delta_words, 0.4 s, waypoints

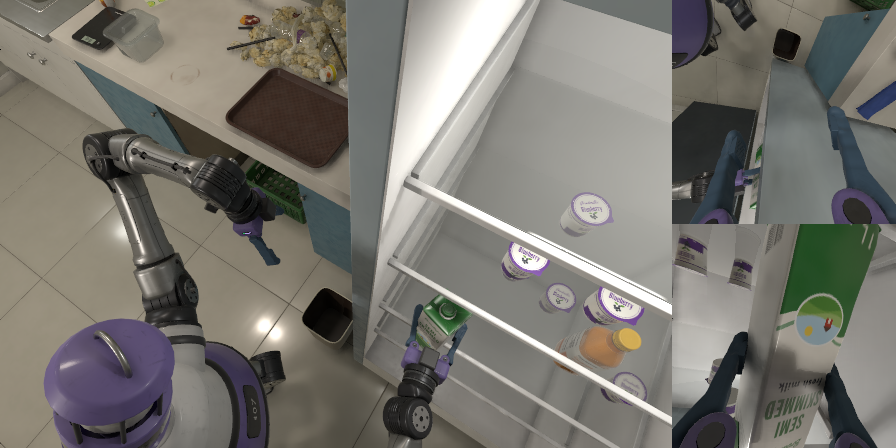R 185 856 194, 42 21 88, -90 0 43, 80. L -162 740 351, 26 97 -1, 1 1 100, 100. Camera 1010, -4 89 45, 100 4 0

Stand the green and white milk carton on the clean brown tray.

R left 140 up 16 near 40 ccw 12 close 9 L right 8 up 26 near 70 tipnear 3 cw 15 tipright 20
